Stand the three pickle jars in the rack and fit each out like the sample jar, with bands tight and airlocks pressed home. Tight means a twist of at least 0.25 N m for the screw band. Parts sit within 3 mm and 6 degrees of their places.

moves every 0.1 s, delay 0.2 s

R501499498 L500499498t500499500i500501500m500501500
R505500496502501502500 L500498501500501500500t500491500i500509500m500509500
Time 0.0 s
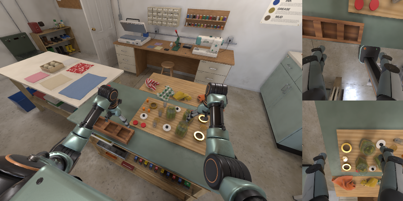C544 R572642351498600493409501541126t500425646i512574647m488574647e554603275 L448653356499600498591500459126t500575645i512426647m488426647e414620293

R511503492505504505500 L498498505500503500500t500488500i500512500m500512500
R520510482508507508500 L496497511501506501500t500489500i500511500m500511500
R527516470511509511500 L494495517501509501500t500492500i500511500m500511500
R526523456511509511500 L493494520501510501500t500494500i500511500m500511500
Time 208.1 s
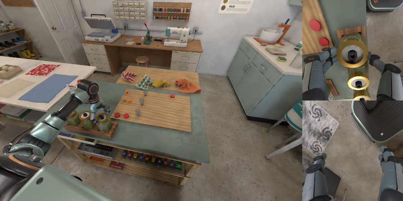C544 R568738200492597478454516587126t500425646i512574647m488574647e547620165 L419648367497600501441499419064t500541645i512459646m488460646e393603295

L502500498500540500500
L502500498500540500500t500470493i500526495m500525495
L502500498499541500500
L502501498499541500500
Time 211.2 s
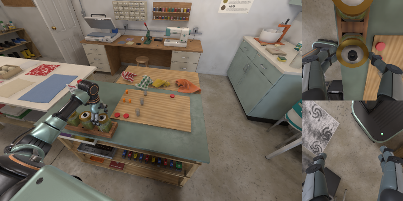C544 R568738199492597478454516587126t500425646i512574647m488574647e547620165 L427649368502600499529500596078t500548645i512453647m488454646e393604295

hold
L500499499500484500500
L500499499501463500500
L500499499501449500500
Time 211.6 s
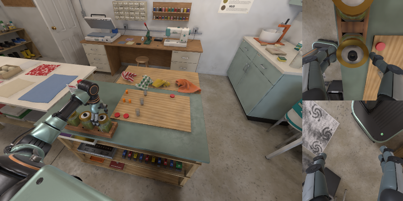C544 R568738199492597478454516587126t500425646i512574647m488574647e547620165 L427649368502600499522500598082t500550645i512451646m488452646e393604295

L501499499500446500500
L501498499500446500500
L501498499500445500500
L500499499500446500500
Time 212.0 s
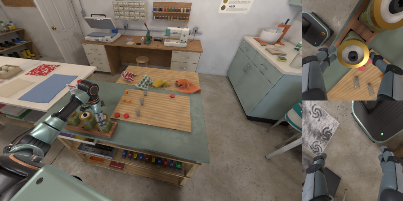C544 R568738200492597478454516587126t500425646i512574647m488574647e547620165 L425649371502600501448500585082t500550645i512451646m488451646e393604295

L500500499500446500500
L500499499500446500500
L500499499500446500500
L500499499500446500500
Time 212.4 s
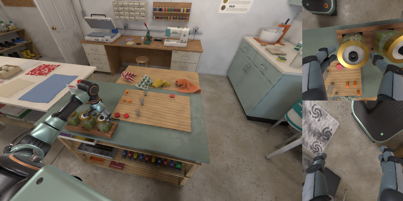C544 R568738199492597478454516587126t500425646i512574647m488574647e547620165 L422649371500600502405499532082t500550645i512451646m488451646e393604295

L501499499500446500500
L501498499500445501500
L501499499500446501500
L501499499501446500500
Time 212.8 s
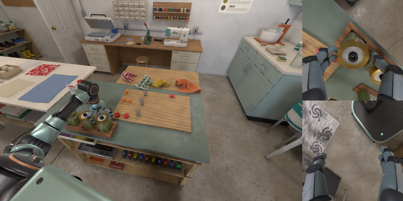C544 R568738199492597478454516587126t500425646i512574647m488574647e547620165 L419649368498600501416499446082t500550645i512451646m488451646e393604295

L500499500501446500500
L500499499500446500500
L501498499500446500500
L501498499501447500500
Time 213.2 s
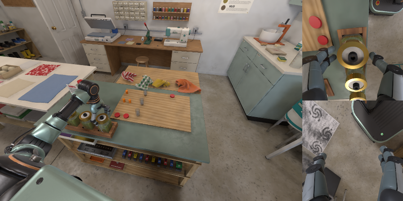C544 R568738200492597478454516587126t500425646i512574647m488574647e547620165 L419649365497600500480499402082t500550645i512451646m488451646e393604295

L501498499501447500500
L500499499500446500500
L500499499500445500500
L501499499500446500500
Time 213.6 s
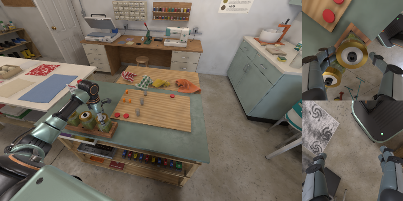C544 R568738200492597478454516587126t500425646i512574647m488574647e547620165 L422649363498600498556499417082t500550645i512451646m488451646e393604295

L501499499500446500500
L500499499500461500500
L500499499501483500500
hold
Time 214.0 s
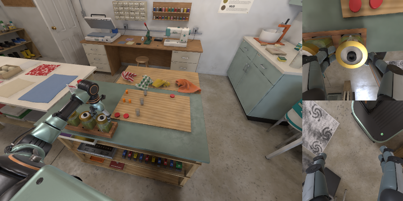C544 R568738199492597478454516587126t500425646i512574647m488574647e547620165 L425649363500600497596499473082t500550645i512451646m488451646e393604295

hold
Lt500497500i500502500m500502500
Lt500489500i500510500m500511500
Lt500492500i500507500m500507500
Lt500491500i500507500m500507500
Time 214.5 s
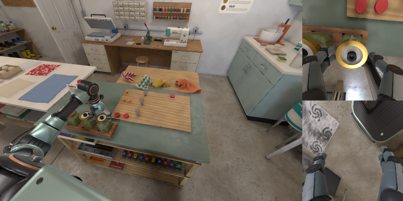C544 R568738199492597478454516587126t500425646i512574647m488574647e547620165 L425649363500600498597500477079t500548645i512452646m488453646e393604295

Lt500481498i500515499m500515499
Lt500469492i500525496m500525496
Lt500469492i500525496m500525496
Lt500465490i500530494m500530494
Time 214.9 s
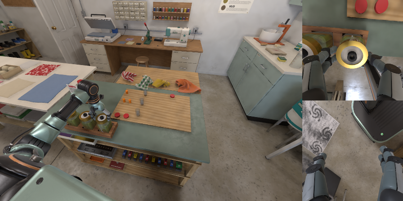C544 R568738199492597478454516587126t500425646i512574647m488574647e547620165 L425649363500600498597500476067t500541645i512457647m488458646e393603295

Lt500466490
Li500529494
Lt500467490m500529494
hold
L501499499500511500500t500468491i500528495m500528495
L501500499500527500500
L501501499500536500500
L501501499500539500500
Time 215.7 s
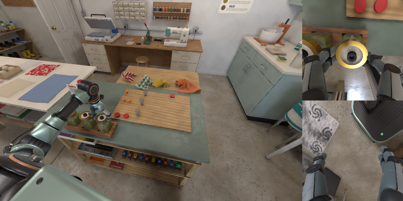C544 R568738199492597478454516587126t500425646i512574647m488574647e547620165 L424649363499600498594500466065t500540645i512458647m488458646e393604295

L501501499500540500500
L501501500500540500500
L501501500500540500500
L501501500500540500500
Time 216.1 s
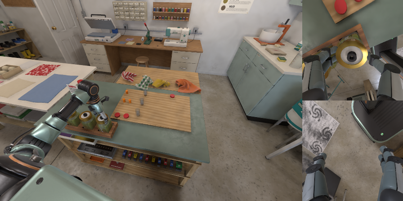C544 R568738200492597478454516587126t500425646i512574647m488574647e547620165 L422649363498600499561500420065t500540645i512458647m488458646e393604295

L501501500500539500500
L501500500500540500500
L501501500500539500500
L502501500500540500500
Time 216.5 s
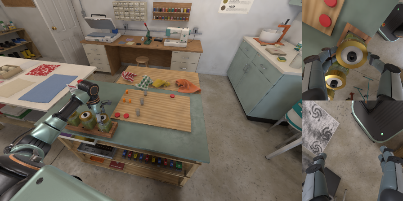C544 R568738200492597478454516587126t500425646i512574647m488574647e547620165 L420649364498600500514500401065t500540645i512458647m488458646e393604295

L502500500500539500500
L502500500500539500500
L502501500500540500500
L502500500500540500500
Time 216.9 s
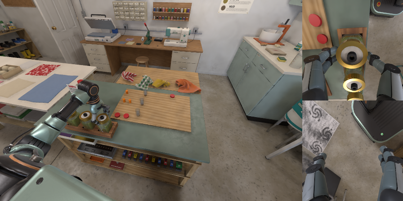C544 R568738200492597478454516587126t500425646i512574647m488574647e548620165 L419650366498600501452500412065t500541645i512458647m488459646e393604295

L502500500500540500500
L503500500500540500500
L503501500500540499500
L503500500500539499500
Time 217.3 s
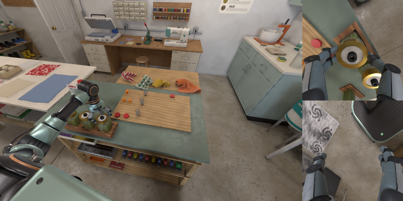C544 R568738200492597478454516587126t500425646i512574647m488574647e548620165 L419650369499600502411500454065t500541645i512459647m488459647e393604295

L502500499500540500500i500525495m500526495
L502500499501539500500
L503500499500539500500
L503500499500540500500
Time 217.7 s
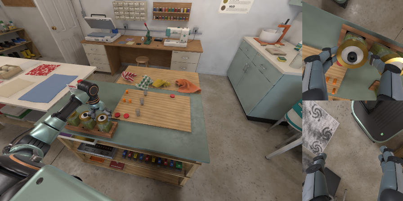C544 R568738200492597478454516587126t500425646i512574647m488574647e547620165 L421650371500600502400500509065t500541645i512459647m488460647e392603294

L503500499500540499500
L502500499500538499500
L502501499500536500500
L503500499500529500500
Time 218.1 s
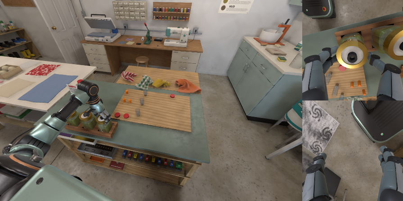C544 R568738200492597478454516587126t500425646i512574647m488574647e548620165 L423650371502600502422500562065t500541645i512459647m488460647e392603295

L503500499500522500500
L503500499500516500500
L502500499500513499500
L502500499500513499500
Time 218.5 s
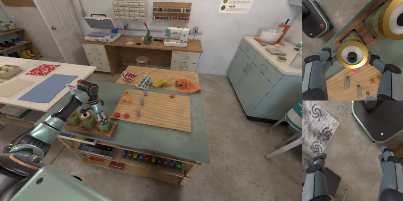C544 R568738200492597478454516587126t500425646i512574647m488574647e547620165 L425650371502600501451500587065t500541645i512459647m488460647e393604295

L502501498500513500500
L503500498500513500500
L503500498500513500500
L503501499500512500500
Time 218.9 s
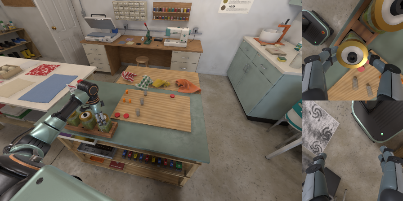C544 R568738200492597478454516587126t500425646i512574647m488574647e547620165 L426650370502600501468500595065t500541645i512459647m488460647e393604295

L501499499500499500500
hold
hold
hold
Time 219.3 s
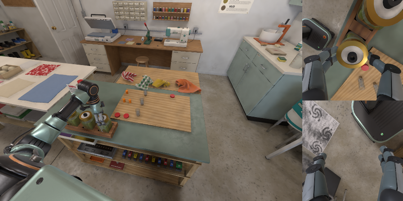C544 R568738200492597478454516587126t500425646i512574647m488574647e548620165 L426650370502600501475500597065t500541645i512459647m488460647e393604295

hold
Lt500472494i500522496m500522496
Lt500488499i500509499m500509499
Lt500501500i500499500m500499500
Lt500502500i500498500m500498500
Lt500503500i500497500m500497500
Lt500503500i500497500m500497500
Lt500508500i500492500m500492500
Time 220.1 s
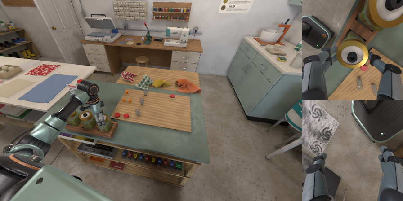C544 R568738200492597478454516587126t500425646i512574647m488574647e547620165 L426650370502600501474500596070t500544645i512456647m488457647e393604295

Lt500507500i500494500
hold
Lt500501500
L500498499
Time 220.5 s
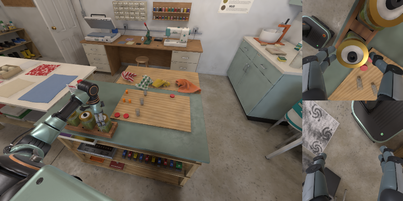C544 R568738199492597478454516587126t500425646i512574647m488574647e547620165 L426650370502600501474500596085t500552645i512450647m488450647e393604295

L500486499
L501472499
L500475499
hold
hold
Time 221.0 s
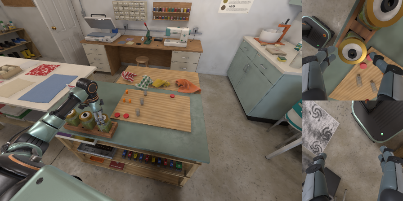C544 R568738199492597478454516587126t500425646i512574647m488574647e547620165 L426643370502600501474500596084t500551645i512450647m488449647e391600296

L501499499
Lt500497500i500502500m500503500
L501494504500496500500t500488500i500511500m500511500
L501489512500492500500t500488500i500512500m500512500
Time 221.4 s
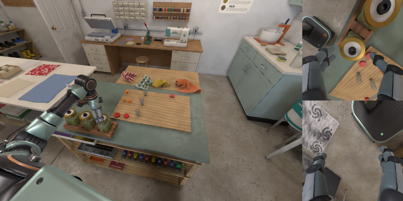C544 R568738199492597478454516587126t500425646i512574647m488574647e547620165 L426642370502600501474500596084t500551645i512450647m488450647e391600297

L501490524500485500500i500512500m500512500
L501494533500479500500t500496500i500512500m500512500
L508499540500472501500t500496500i500505500m500505500
L518501545500466501500t500496500i500505500m500505500
